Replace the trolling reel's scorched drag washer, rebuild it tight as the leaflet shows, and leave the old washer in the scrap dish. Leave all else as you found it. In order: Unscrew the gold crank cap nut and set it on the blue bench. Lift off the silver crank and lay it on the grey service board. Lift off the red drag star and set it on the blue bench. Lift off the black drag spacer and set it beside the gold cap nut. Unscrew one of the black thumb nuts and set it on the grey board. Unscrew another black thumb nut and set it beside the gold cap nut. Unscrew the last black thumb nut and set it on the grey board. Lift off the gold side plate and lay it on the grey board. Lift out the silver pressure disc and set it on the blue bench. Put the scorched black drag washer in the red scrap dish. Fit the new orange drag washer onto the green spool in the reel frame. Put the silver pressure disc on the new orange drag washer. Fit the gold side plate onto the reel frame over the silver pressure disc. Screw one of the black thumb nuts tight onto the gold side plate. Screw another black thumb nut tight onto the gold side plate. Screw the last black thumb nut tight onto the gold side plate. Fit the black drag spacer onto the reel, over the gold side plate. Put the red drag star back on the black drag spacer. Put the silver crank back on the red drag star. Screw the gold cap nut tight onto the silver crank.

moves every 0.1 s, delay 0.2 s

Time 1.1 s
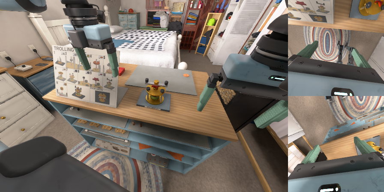C543 R552551286500600499407500537110e611530252 L466542326501600500593499462110e396497293 E523542

hold
R500497500 L500497500e501493496
R500489500e500488498 L500490499e502480490
R500481499501500500500e499480497 L500481499e504469487
R500475499e498476497 L500474499501500500500e504466487
R500473499e497475498 L500472499e505467488
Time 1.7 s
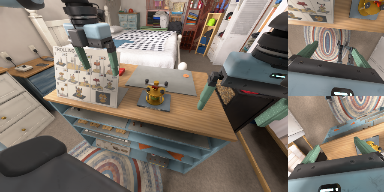C543 R552550287500600499407500537110e611530252 L466541327501600500593499462110e397496292 E523542

R500477500e497478498 L499477500e504471491
R500480501e498480498 L500480501e503473493
R500484501e498481497 L500484501e504474495
R500491501e500486497 L500491501499500500500e503479497
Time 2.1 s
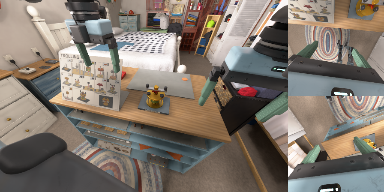C543 R553548289500600500407500537110e611530254 L467540329501600501593499462110e400492290 E523542

R500499500499500500500 L501499501
hold
hold
R500498500
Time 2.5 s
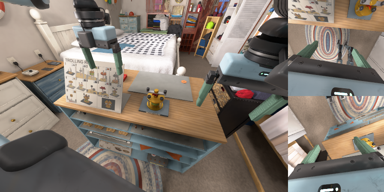C543 R554552292500600499407501537110e612530255 L468543332501600499593499462110e402490291 E523542

hold
E494500
L500500500 E474499
E444497
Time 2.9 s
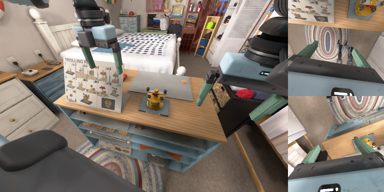C543 R554552292500600499407501537110e612530255 L468543331501600500593499462110e402490290 E523542

E410495
E382494
E365493
E360493
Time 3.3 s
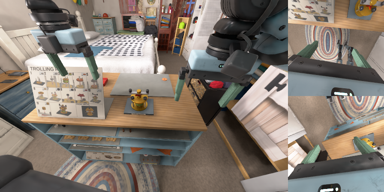C542 R537552303500600499401501512110e602531282 L443543319501600500599499487110e390490262 E508541

E369493
E390494
E422496
hold
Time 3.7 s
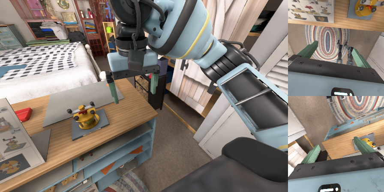C541 R491552309501600500411501455110e557531328 L404544271501600501590499545110e391490194 E474540

hold
hold
hold
hold
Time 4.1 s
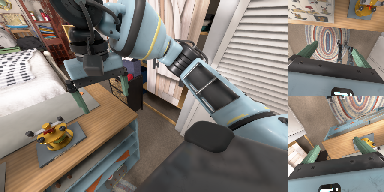C540 R475553305501600500422501438110e536531337 L398544250501600501579499562110e401491172 E462539

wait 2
B501501501
B507505505
B516512512
B526519519
B533525524
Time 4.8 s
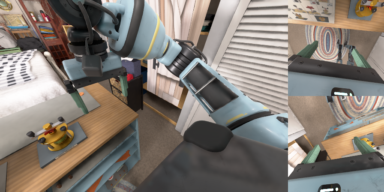C540 R475552305500600500422500438110e536532337 L398544250500600501578499562110e401491173 E462539

B539530529
B543533532
B545534534
B545535534
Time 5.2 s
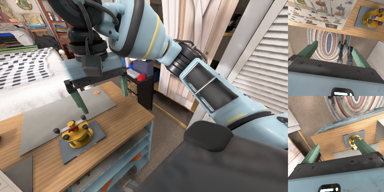C540 R475553305501600500422500438110e540531336 L398544250501600501578499562110e403491173 E462539

B543533532
B539530529
B533525525
B525519519
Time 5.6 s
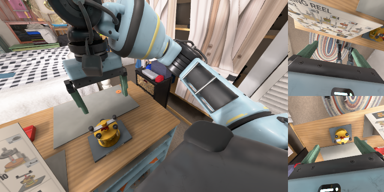C540 R475553305501600500422501438110e540531336 L398544250501600501578499562110e404491172 E462539

B517512512
B508506506
hold
hold
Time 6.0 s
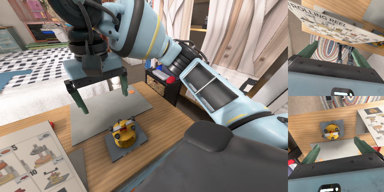C540 R475553305501600500422501438110e537531337 L398544250501600501578499562110e402491172 E462539

hold
hold
hold
hold
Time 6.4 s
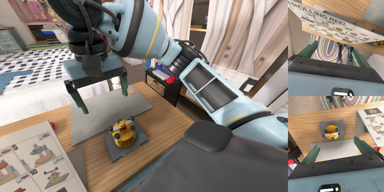C540 R475553305501600500422501438110e535531338 L398544250501600501578499562110e401491172 E462539

hold
R501504501500507501494e507496501
R500509503500515501481e513489501
R501515505500524500500e518482500
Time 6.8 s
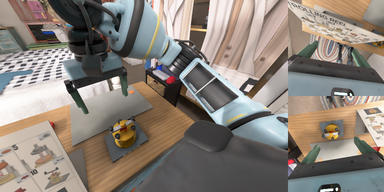C540 R475553305501600500421500439110e535531338 L398544250501600501578499562110e401491172 E462539

R502520507500533500483e520482500
R502524509500540501500e518490501
R502527509500545501481e513501503
R502529509499547500500e509508504
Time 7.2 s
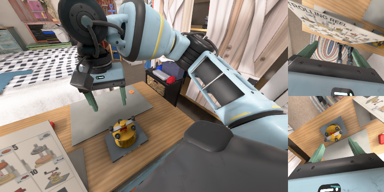C540 R475560308500600500403500476074e542525338 L398544250501600501578499562110e401491172 E462539

R502528510499546500485e509506503
R502525509500541501500
R502520507500535501495
R502515505500526500500
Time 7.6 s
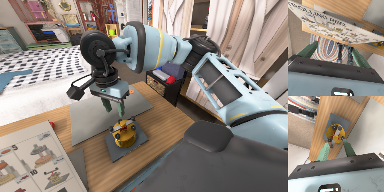C540 R476571311501600500407501536045e547526339 L398544250501600501578499562110e401491172 E462539

R501511503500517500500
R500505501500508500500
R500501500
R500500500500500500500
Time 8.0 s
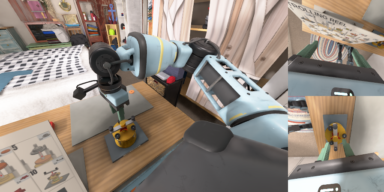C540 R477578313500600500430500571040e549528340 L398543250501600501578499562110e401491172 E462539

hold
R500500500500501500500
R500501500500507500500
R501502500500515500500
R501503500500526500500
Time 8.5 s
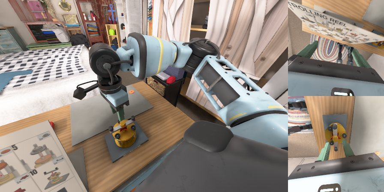C540 R477578313500600500432500573040e549529340 L398544250501600501578499562110e401491172 E462539

R501503500500535501500
R502504501500542501500e503495499
R502505501499547500500e503491498
R502505500499549500500
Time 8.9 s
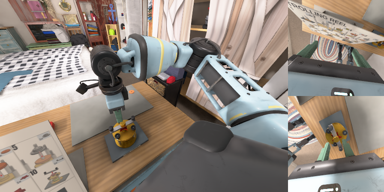C540 R477580313500600500469500595040e550528340 L398544250501600501578499562110e401491172 E462539

R502505500500549500500
R502505501500549500500
R502505501500550500500
R502505501500550501500e503495499
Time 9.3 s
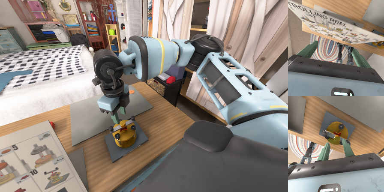C540 R478582314500600500541500591040e551526339 L398544250501600501578499562110e401491172 E462539

R502505500500548501500e502493498
R502505500499544500500e503495499
R501504500499538500500e500497499
R501503501500528500500e500497499
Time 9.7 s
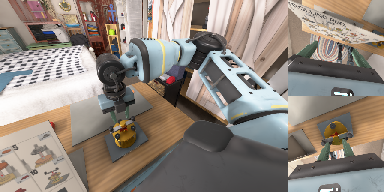C540 R479585314500600500592500540040e552524339 L398544250501600501578499562110e401491172 E462539

R501502500500518500500
R501501500500509500500
R500500500
hold
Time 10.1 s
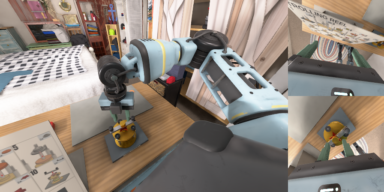C540 R480586314500600500600500503040e552523339 L398544250501600501578499562110e401491172 E462539

hold
R499508500500500500497
R498515500
R499518500
R499515500
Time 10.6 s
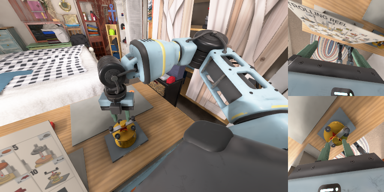C540 R479587314500600500600500502037e552524339 L398544250501600501578499562110e401491172 E462539

R500509500
hold
hold
R500500500
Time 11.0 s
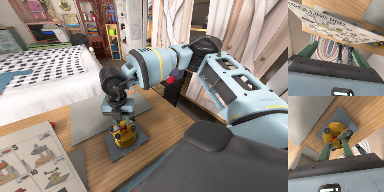C540 R479594314500600500600500503037e551527340 L398544250501600501578499562110e401491172 E462539

hold
R500502500
R500504500
R500505500
R500504500
R500504500
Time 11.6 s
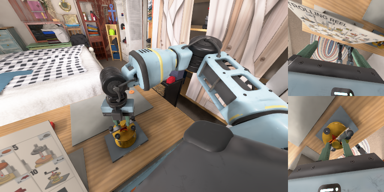C540 R479594314500600500600500503037e551527340 L398544250501600501578499562110e401491172 E462539

R500505500
R500500500
hold
hold
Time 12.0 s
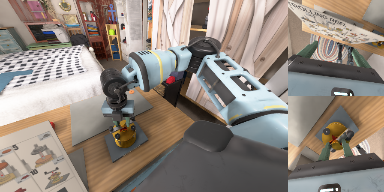C540 R479596314500600501600500503037e550528340 L398544250501600501578499562110e401491172 E462539

hold
hold
hold
R500498500499499500500
R500496500499503500500
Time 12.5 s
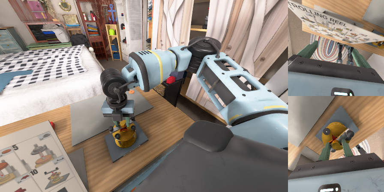C540 R479596314500600500600500503037e551528340 L398544250501600501578499562110e401491172 E462539

R500497500500520500500
R500499500500538500500
R500500500499547500500e500493498
R500500500499545500500
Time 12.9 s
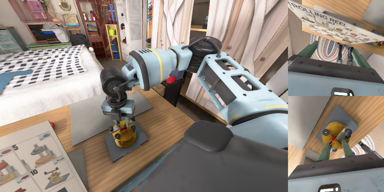C540 R479594314500600500600500490037e551527340 L398544250501600501578499562110e401491172 E462539

R500500500500528500500
R500500500500509500481
R500499500500501500500
hold
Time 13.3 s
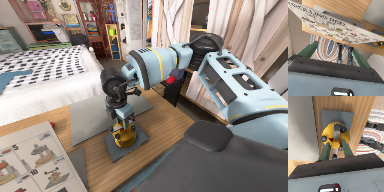C540 R479595314500600499576500435037e551525339 L398544250501600501578499562110e401491172 E462539

hold
R500500500500496500500
R500500500500475500500
R500500500501452500490
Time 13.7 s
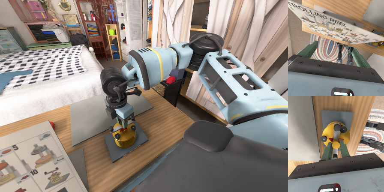C540 R479595314500600499576500435025e551525339 L398544250501600501578499562110e401491172 E462539

R500500500501442500500e499505501
R500500500501441500500
R500500500501441500500
R500500500501440500500
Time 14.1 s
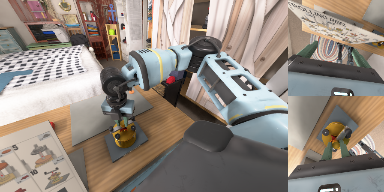C540 R479594314500600499599500489024e551527340 L398544250501600501578499562110e401491172 E462539

R500500500500440500500e501503501
R500500500500441500500
R500500500501441500500
R500500500501441500500
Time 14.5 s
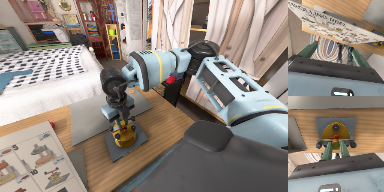C540 R479595314500600499562500578024e551530341 L398544250501600501578499562110e401491172 E462539

R500500500501442500500e501504501
R500500500500443500500
R500500500501443500500
R500500500501444500500e500505501
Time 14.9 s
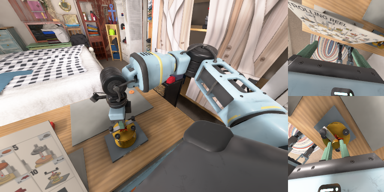C540 R479594314500600499479501598024e551533341 L398544250501600501578499562110e401491172 E462539

R500500500500444500500
R500500500500443500500e502502501
R500500500501443501500
R500500499501443501500
